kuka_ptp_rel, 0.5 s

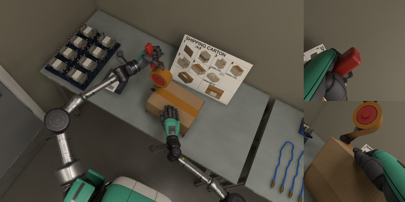R joints 77 36 -84 116 0 -53 77, 550 56 975, 57 29 -77, 68 37 64, 3, tips 46 97 88, 21 114 121, 4 116 123, -13 113 119, -33 104 102. L joints 127 49 -120 79 75 14 145, 716 182 1283, 35 -88 32, -94 -30 19, 47, tips -15 23 111, 20 -41 65, 4 -37 65, -9 -32 61, -24 -81 97. Torso joints 230. Base. Camera 96 20 2122, 41 12 -91, 44 -90 8

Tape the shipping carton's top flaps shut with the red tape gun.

R: PTP_REL {A1 -0.31, A2 -0.18, A3 -0.14, A4 -0.44, A5 -0.30, A6 0.28, A7 0.17}
R: GRIP(0.3)
R: SET_index({index_x 5.5, index_y 2.1, index_z -0.6})
R: SET_middle({middle_x 3.0, middle_y 0.4, middle_z -0.8})
R: SET_ring({ring_x 4.9, ring_y -3.9, ring_z 2.8})
L: PTP_REL {A1 -3.95, A2 2.72, A3 2.52, A4 0.21, A5 5.74, A6 3.10, A7 -2.06}
L: GRIP(47.2)
L: SET_little({little_x -0.3, little_y -0.8, little_z -0.9})
SET_torso({t1 2.3})
